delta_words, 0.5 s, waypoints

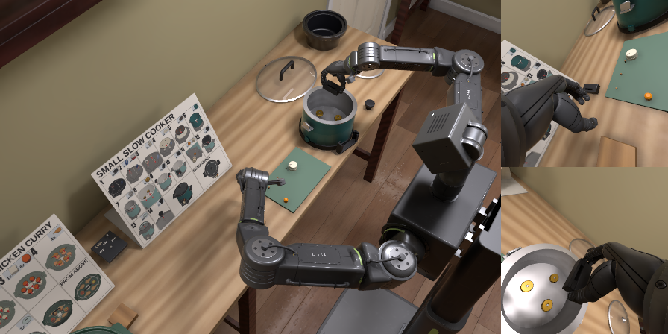R 275 1197 1246, -1 100 0, -76 -1 65, 55, tips 13 5 105, 20 72 105, 6 73 105, -9 36 47, -18 35 43. L 4 1289 886, 6 100 0, 26 -2 -97, 34, tips 13 -16 104, 20 -62 106, 6 -63 105, -8 -34 55, -18 -33 50. Base. Camera 1399, 0 80 60, 100 0 0

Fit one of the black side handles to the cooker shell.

R right 91 down 51 away 52 cw 9 tipright 1 close 15t501519499i499490500m500490499r500500500l500500500 L right 0 close 1t499500500i500501499m500500500r500500500l501500499 B500500500
